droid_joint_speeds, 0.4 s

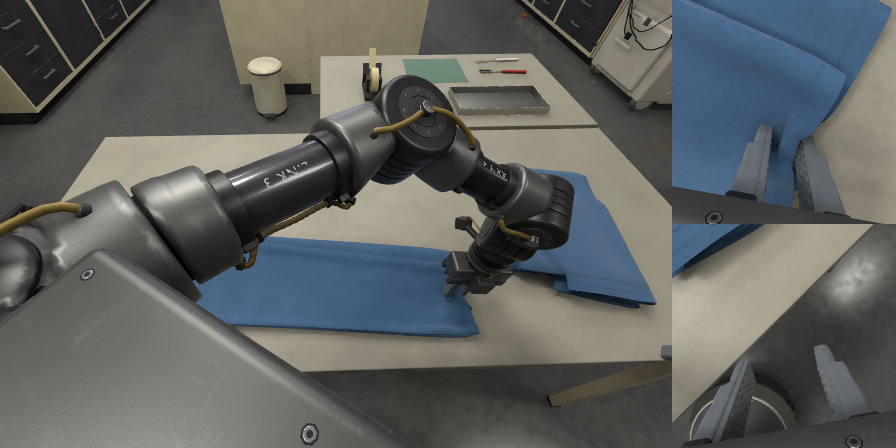R joints 109 55 -120 123 -67 -12 -25, 484 -363 141, 26 -1 -97, 0 -100 1, 50. L joints 89 -16 -121 65 -68 15 24, 499 -36 15, -6 11 -99, 52 -85 -12, 21. Torso joints 737. Base. Head 30 52. Camera 115 37 626, 53 31 -79, 50 -87 0

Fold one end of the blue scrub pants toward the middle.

[0.00, 0.00, 0.00, 0.00, 0.00, 0.00, 0.00, 0.55, 0.00, 0.00, -0.01, 0.00, -0.03, 0.01, 0.00, 0.90, 0.000, 0.000, 0.000, 0.000, 0.00, 0.00]
